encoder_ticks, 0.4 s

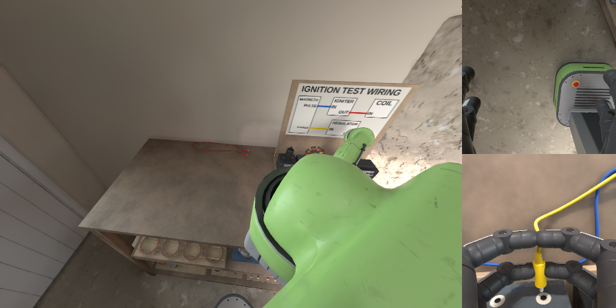R joints 92 38 37 27 122 139 1, 44 -750 31, -8 11 -99, 84 54 0, 0, tips 18 -7 126, 18 4 125, -18 11 128, -18 -11 127. L joints 26 -24 76 57 54 -140 118, 429 364 -21, 0 0 -100, 0 -100 0, 126, tips 18 74 147, 18 -74 147, -18 -74 147, -18 74 147. Torso joints 658. Base. Head -48 42. Camera 87 -64 662, 50 -55 -67, -74 -67 0
3093,2478,2470,2358,3437,3630,2062,0,18,-7,126,18,4,125,-18,11,128,-18,-11,127,2341,1777,2908,2698,2662,454,3393,126,18,74,147,18,-74,147,-18,-74,147,-18,74,147,658,0,0,2048,1501,2526

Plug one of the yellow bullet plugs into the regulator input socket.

3084,2513,2435,2349,3445,3617,2081,0,18,-1,122,18,-5,119,-18,-7,117,-18,6,117,2341,1777,2908,2698,2662,454,3393,126,18,74,147,18,-74,147,-18,-74,147,-18,74,147,658,0,0,2048,1502,2526
